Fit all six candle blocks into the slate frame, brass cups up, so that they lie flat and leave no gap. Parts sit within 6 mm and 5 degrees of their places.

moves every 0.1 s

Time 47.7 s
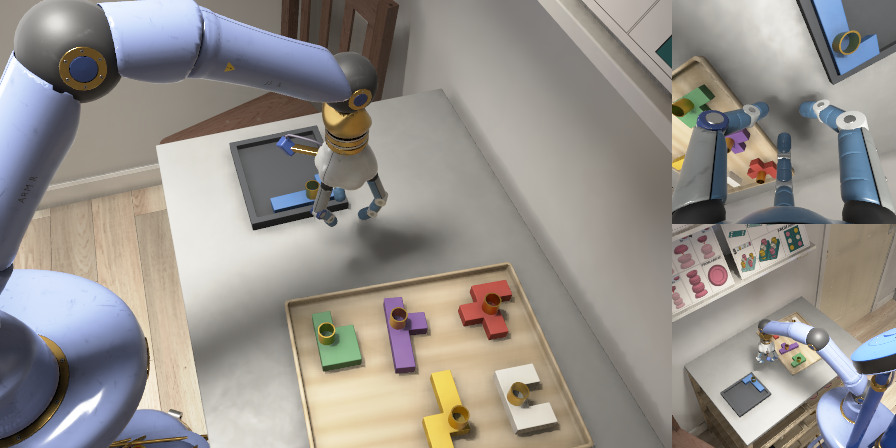C553 R504688400501600500569499573041t500472646i525514646m475515646e436590369

R515500473500482500500
R514500474499482500500
R514501474499482500500
R514501473500483500500e509501489
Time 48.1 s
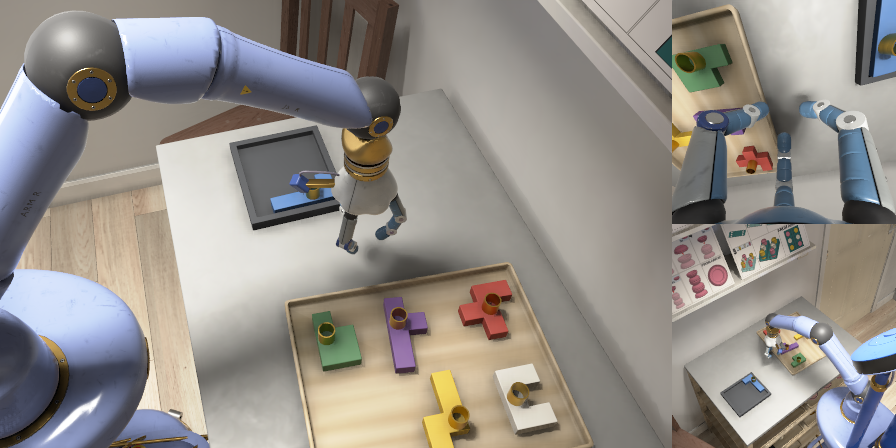C553 R510688388501600500546500589041t500472646i525514646m475515646e441590362

R514502473500483500500
R514502474499483500500
R514502475499483500500
R513503476500484500500
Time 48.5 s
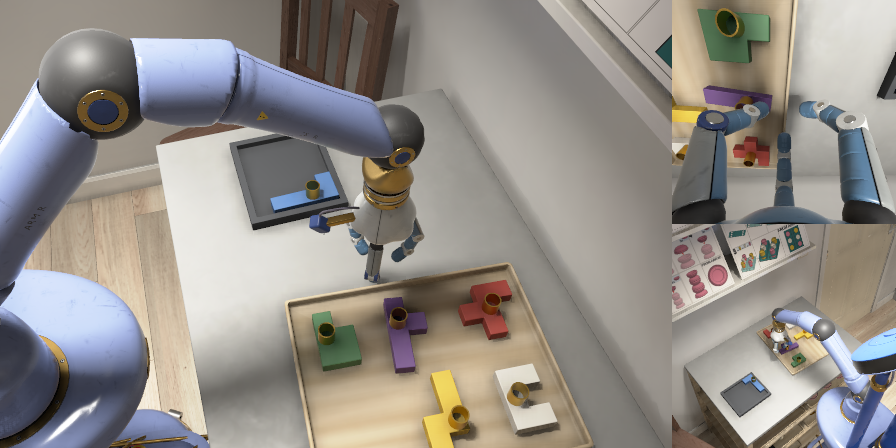C553 R516690377501600500522500598041t500472646i525514646m475515646e445591357

R513503477500485500500
R512504478500486500500
R511507479500487500500
R510509481500489500500
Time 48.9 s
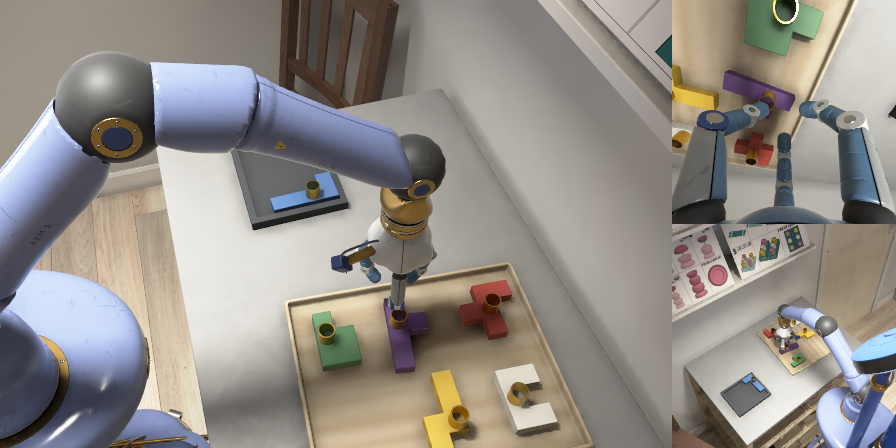C553 R520692369500600500504500600041t500472646i525514646m475515646e450592352

R508512485500491499500
R506515489500492499500
R503516493500494500500
R502516496500496500500
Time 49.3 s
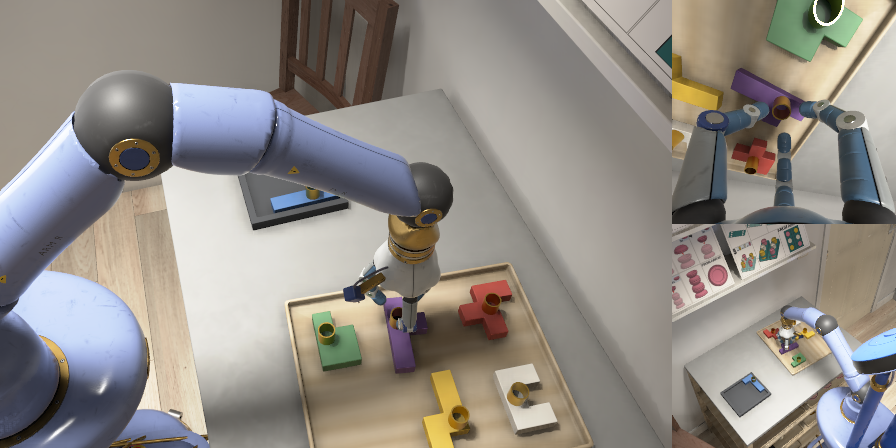C553 R522698364500600500492500600041t500472646i525514646m475515646e453595349

R501514498
R500513499
R500511500
R500508500
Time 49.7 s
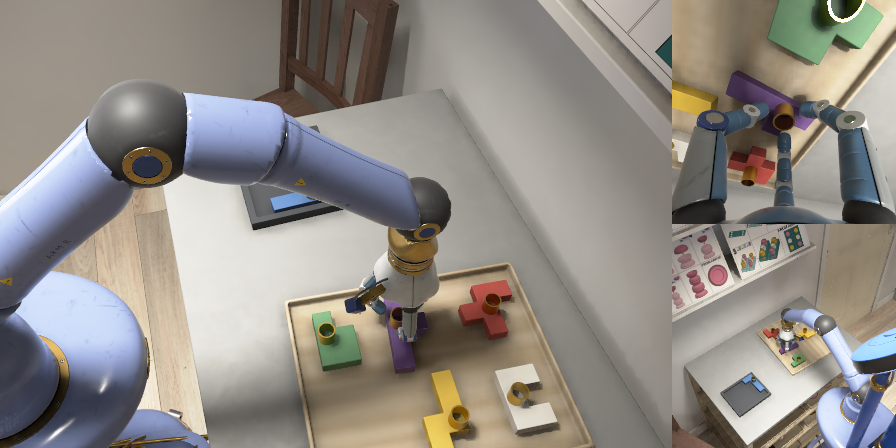C553 R523704363501600500490500600041t500472646i525514646m475515646e455598349

R500505500
R500503500
R500502500
hold
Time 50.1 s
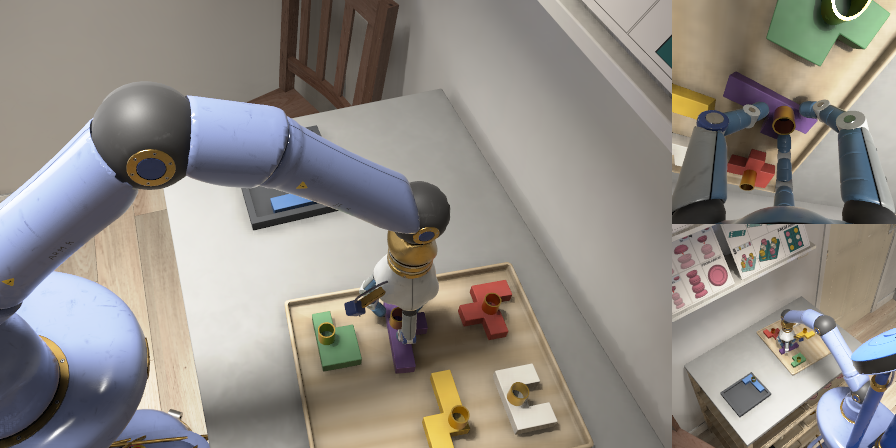C553 R523705363501600500490500600041t500472646i525514646m475515646e456599349

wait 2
Ri499499500m500499500
Rt500504499i494497498m505497498
Rt500501500i498499500m501499500
R501500500t500504501i497499501m503498501
Rt500499501i501500501m499501501
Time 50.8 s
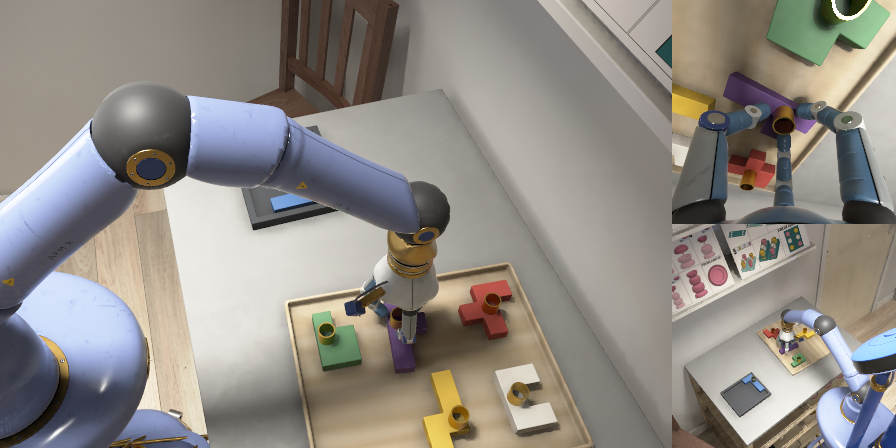C553 R523705363501600500490500600036t500474646i522513646m477513645e456599349

Rt500506498i492495497m508496497
Rt500501500i499499500m502499500
Rt500504499i495497498m504497499
Rt500507498i492495496m508495497
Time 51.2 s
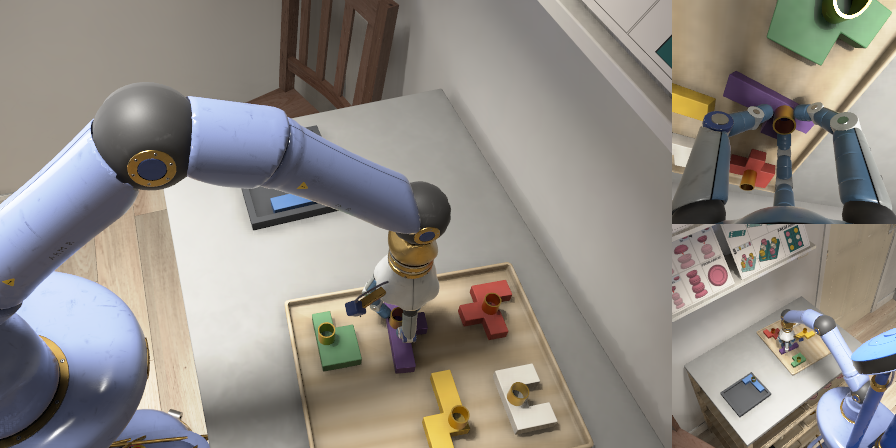C553 R523705363501600500490500600028t500477646i519511646m481511646e456599349

Rt500514494i483491491m516491492
Rt500514494i483491491m516491491
hold
Rm515492492
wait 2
R500497500
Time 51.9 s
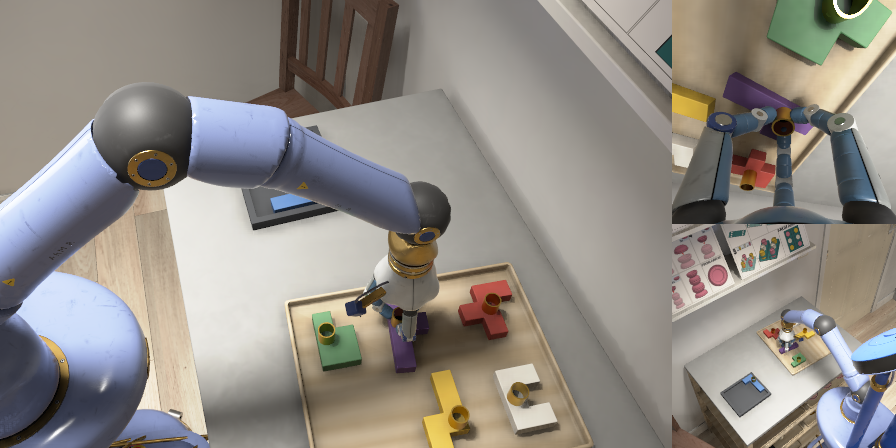C553 R523705363501600500490500600019t500482644i514508644m484509644e456599349

R500494500
R500491500
R499488501
R499483501
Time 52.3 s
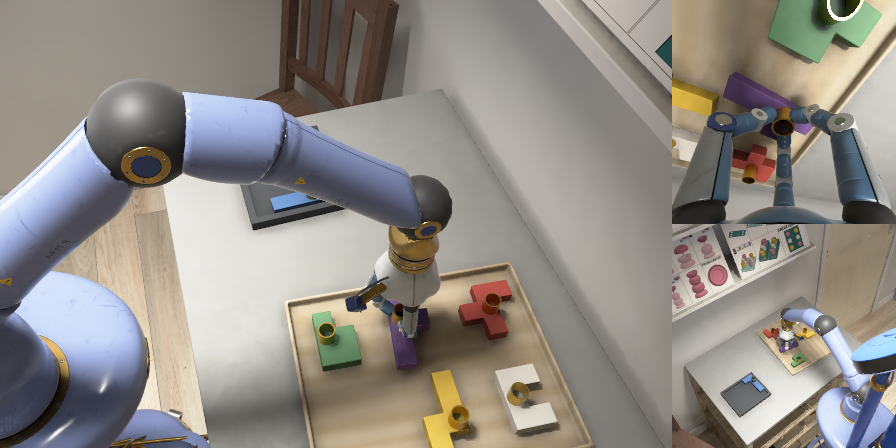C553 R523702363501600500490500600019t500482644i514508644m484509644e455597349

R499480501
R497478504
R493478509499499500500
R487480514
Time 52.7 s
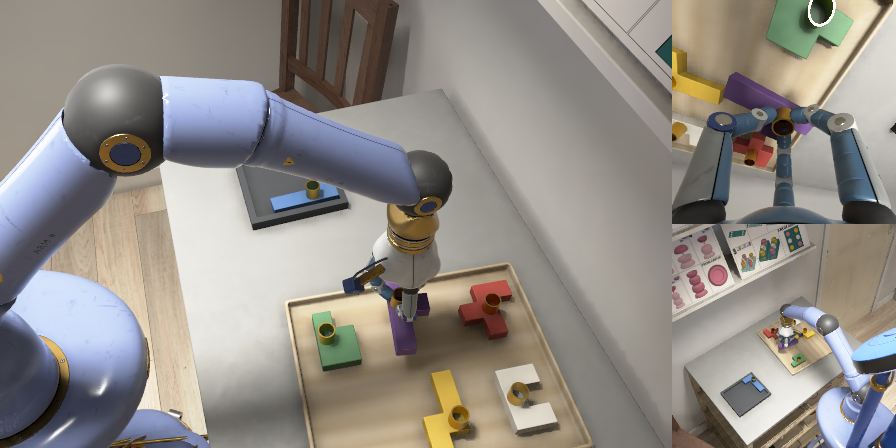C553 R522693365501600500490500599019t500482644i514508644m484509644e451593349

R483484520500499500500
R479488524500498500500
R477491526e483490511
R476493527500498501500e484491512
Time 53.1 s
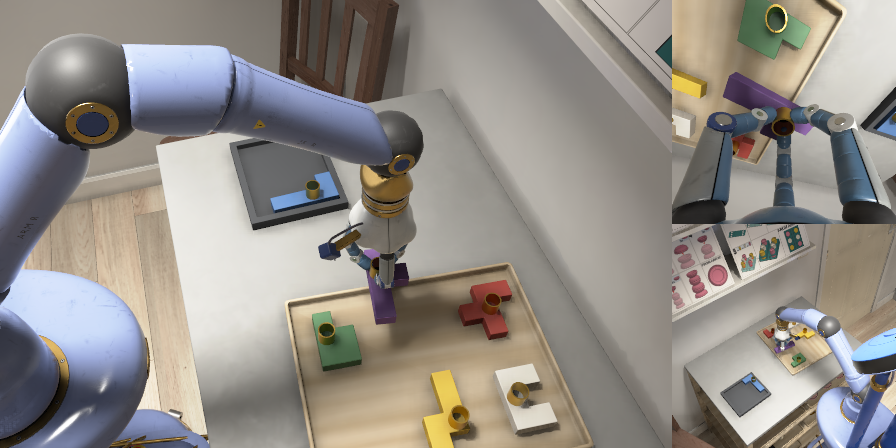C553 R513687375502600500487501599019t500482644i514508644m484509644e444588353

R474495529500497501500e484492511
R473496531500497500500
R472497532500497500500
R472498531500497500500
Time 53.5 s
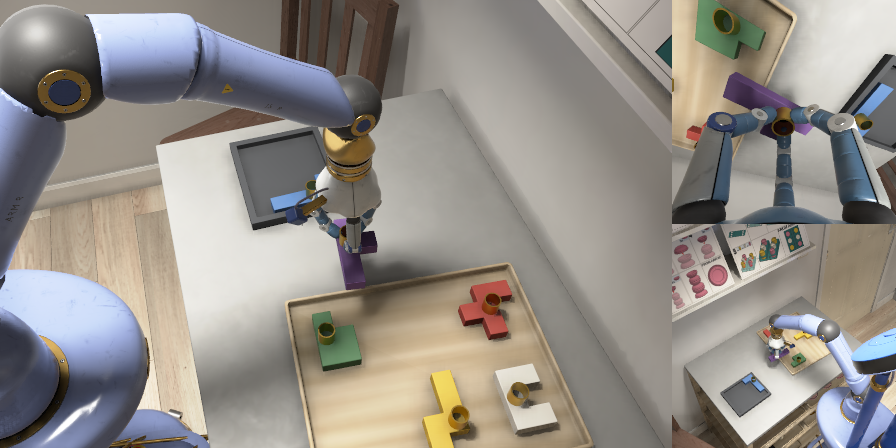C553 R502686388502600499483501599019t500482644i514508644m484509644e437584357

R472499531500497500500
R471498532501497500500
R470499533501497501500
R471500532500497501500
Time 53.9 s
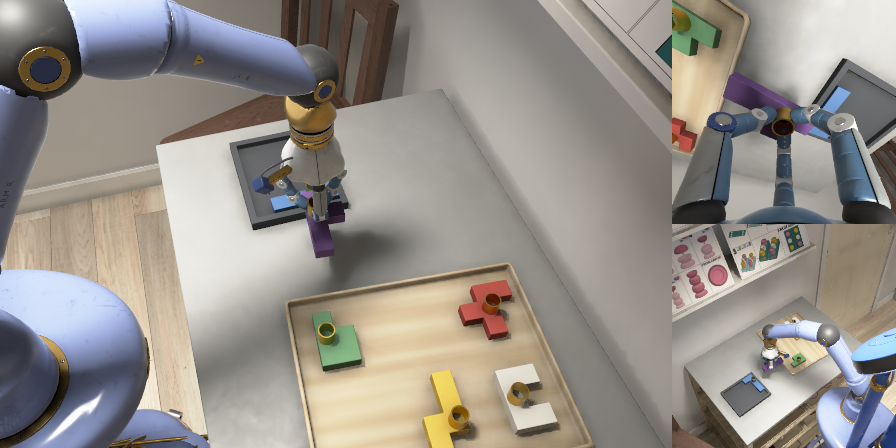C553 R490685402502600500479500598019t500482644i514508644m484509644e431583361

R472501532500497500500
R473501531500497500500
R474501529500497500500
R475502529500497500500
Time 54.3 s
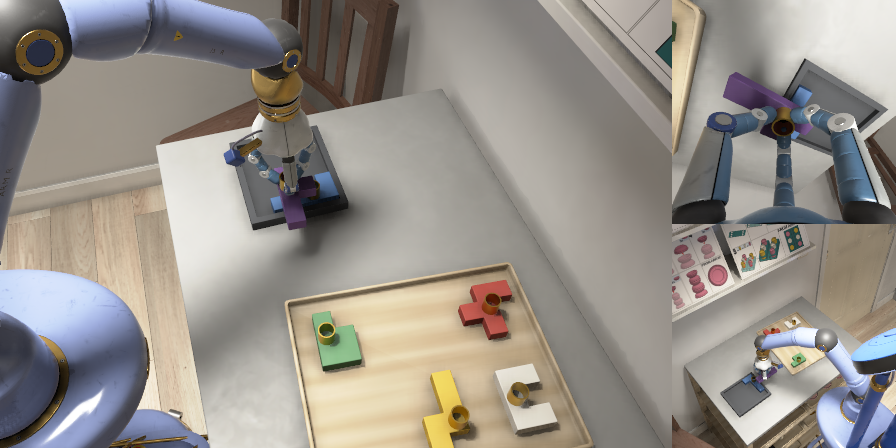C553 R478686416502600500475501597019t500482644i514508644m484509644e427583366

R476503528
R478504525501498500500
R479505523501498500500
R481508521500498500500
